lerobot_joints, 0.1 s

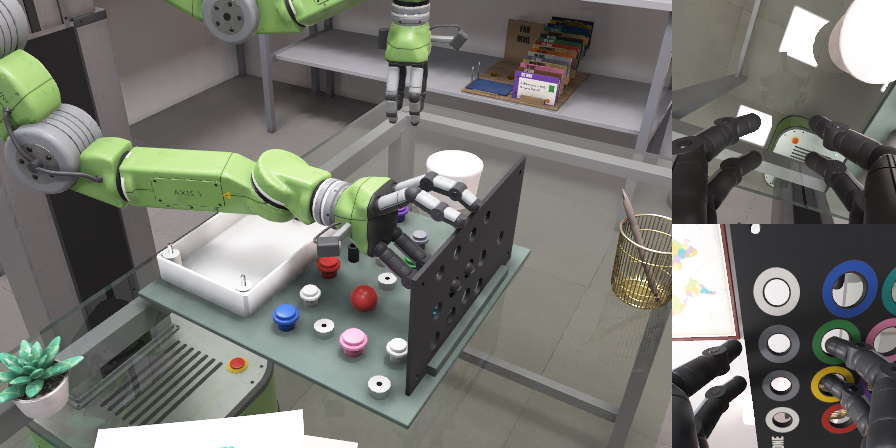R joints -23 7 6 78 -83 -28 -83, 697 -41 136, 100 -1 0, 0 0 -100, 70, tips 18 -43 147, 18 43 147, -18 43 147, -18 -43 147. L joints 17 -22 74 64 114 155 -154, 446 312 111, 0 0 -100, 34 -94 0, 39, tips 18 28 147, 18 -27 146, -18 -27 146, -18 27 146. Torso joints 659. Base. Camera 912 -600 551, -47 69 -55, 84 55 -2
{"right_j1.pos": -23.4, "right_j2.pos": 6.9, "right_j3.pos": 5.5, "right_j4.pos": 77.8, "right_j5.pos": -83.3, "right_j6.pos": -27.5, "right_j7.pos": -82.6, "right_grip.pos": 55, "right_thumb_x.pos": 18.4, "right_thumb_y.pos": -42.8, "right_thumb_z.pos": 146.7, "right_index_x.pos": 18.4, "right_index_y.pos": 42.9, "right_index_z.pos": 147.0, "right_middle_x.pos": -18.4, "right_middle_y.pos": 42.9, "right_middle_z.pos": 147.0, "right_ring_x.pos": -18.4, "right_ring_y.pos": -42.9, "right_ring_z.pos": 147.0, "left_j1.pos": 17.3, "left_j2.pos": -22.3, "left_j3.pos": 74.4, "left_j4.pos": 63.5, "left_j5.pos": 113.6, "left_j6.pos": 155.3, "left_j7.pos": -153.9, "left_grip.pos": 31, "left_thumb_x.pos": 18.4, "left_thumb_y.pos": 27.9, "left_thumb_z.pos": 146.5, "left_index_x.pos": 18.4, "left_index_y.pos": -27.4, "left_index_z.pos": 146.3, "left_middle_x.pos": -18.4, "left_middle_y.pos": -27.4, "left_middle_z.pos": 146.3, "left_ring_x.pos": -18.4, "left_ring_y.pos": 27.4, "left_ring_z.pos": 146.3, "t1.pos": 658.7, "forward.pos": 0.0, "left.pos": 0.0, "turn_left.pos": 0.0}

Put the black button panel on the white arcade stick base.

{"right_j1.pos": -23.4, "right_j2.pos": 6.9, "right_j3.pos": 5.5, "right_j4.pos": 77.9, "right_j5.pos": -83.2, "right_j6.pos": -27.5, "right_j7.pos": -82.6, "right_grip.pos": 42, "right_thumb_x.pos": 18.4, "right_thumb_y.pos": -32.6, "right_thumb_z.pos": 146.8, "right_index_x.pos": 18.4, "right_index_y.pos": 32.8, "right_index_z.pos": 147.0, "right_middle_x.pos": -18.4, "right_middle_y.pos": 32.8, "right_middle_z.pos": 147.0, "right_ring_x.pos": -18.4, "right_ring_y.pos": -32.9, "right_ring_z.pos": 147.0, "left_j1.pos": 17.3, "left_j2.pos": -22.3, "left_j3.pos": 74.4, "left_j4.pos": 63.5, "left_j5.pos": 113.6, "left_j6.pos": 155.3, "left_j7.pos": -153.9, "left_grip.pos": 31, "left_thumb_x.pos": 18.4, "left_thumb_y.pos": 27.5, "left_thumb_z.pos": 146.8, "left_index_x.pos": 18.4, "left_index_y.pos": -27.7, "left_index_z.pos": 146.4, "left_middle_x.pos": -18.4, "left_middle_y.pos": -27.7, "left_middle_z.pos": 146.4, "left_ring_x.pos": -18.4, "left_ring_y.pos": 27.7, "left_ring_z.pos": 146.4, "t1.pos": 658.7, "forward.pos": 0.1, "left.pos": -0.1, "turn_left.pos": 0.0}
